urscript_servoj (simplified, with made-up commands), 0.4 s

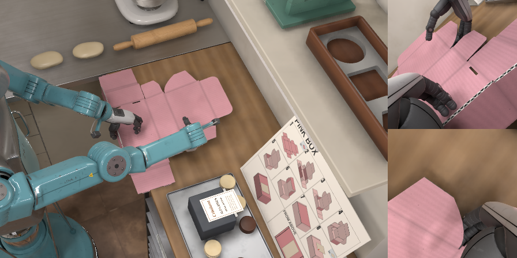R joints 76 -8 -38 8 64 -69 103, 635 0 958, 14 92 -38, -5 -37 -93, 51, tips 15 14 125, 21 80 126, 4 79 126. L joints 28 14 -47 114 -1 -94 48, 441 68 928, 1 -1 -100, -100 0 -1, 62, tips 15 -8 125, 21 -85 125, 4 -86 125. Torso joints 380. Base. Camera 242 -851 2353, 25 50 -83, 93 -37 6
right: servoj([1.3196, -0.1359, -0.6585, 0.1476, 1.1242, -1.2018, 1.7891])
right: rq_move(120)
right: set_thumb([0.015, 0.014, 0.125])
right: set_index([0.021, 0.080, 0.126])
right: set_middle([0.004, 0.079, 0.126])
left: servoj([0.4835, 0.2447, -0.8150, 1.9893, -0.0104, -1.6402, 0.8435])
left: rq_move(90)
left: set_thumb([0.015, -0.008, 0.125])
left: set_index([0.021, -0.085, 0.125])
left: set_middle([0.004, -0.086, 0.125])
set_torso([0.380])
set_base([0.000, 0.000, 0.0000])

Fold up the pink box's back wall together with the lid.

right: servoj([1.1991, -0.0355, -0.6878, 0.4752, 1.0904, -1.2474, 1.9378])
right: rq_move(117)
right: set_thumb([0.015, 0.014, 0.124])
right: set_index([0.021, 0.079, 0.125])
right: set_middle([0.003, 0.083, 0.125])
left: servoj([0.4863, 0.2403, -0.8117, 1.9748, 0.0078, -1.6530, 0.8370])
left: rq_move(100)
left: set_thumb([0.015, -0.009, 0.125])
left: set_index([0.021, -0.082, 0.125])
left: set_middle([0.004, -0.082, 0.125])
set_torso([0.378])
